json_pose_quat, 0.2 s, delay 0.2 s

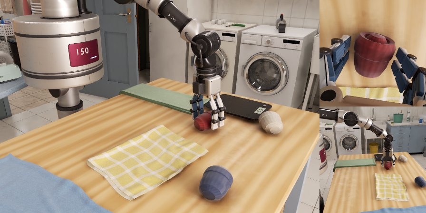R 680 82 898, 6 5 -100, 94 -33 4, 87. Camera 1101 -721 1334, -56 72 -40, 79 61 -1
{"arm": {"position": [0.680, 0.082, 0.898], "rotation": [0.003, -0.814, -0.579, -0.037], "gripper": 0.087}}

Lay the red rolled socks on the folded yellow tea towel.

{"arm": {"gripper": 0.047}}
